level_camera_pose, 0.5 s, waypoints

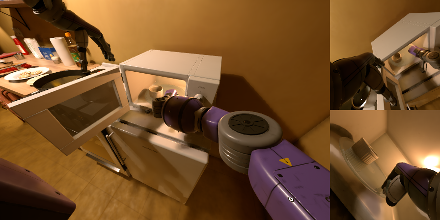R 51 383 520, 39 80 46, 7 -52 85, 0, tips 21 44 80, 17 51 126, 6 43 75, -10 40 67. L -225 121 392, 0 100 0, -38 0 -92, 96, tips 15 12 123, 21 -106 124, 4 -106 125, -13 -107 122. Camera 392, 0 65 76, 100 0 0
R513596380539580546507448585000t500500500i500500500m500500500r500500500 L444530348500600500462500408096t500500500i500500500m500500500r500500500

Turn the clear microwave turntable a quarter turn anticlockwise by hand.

R518596384546577544502450586000i500496498
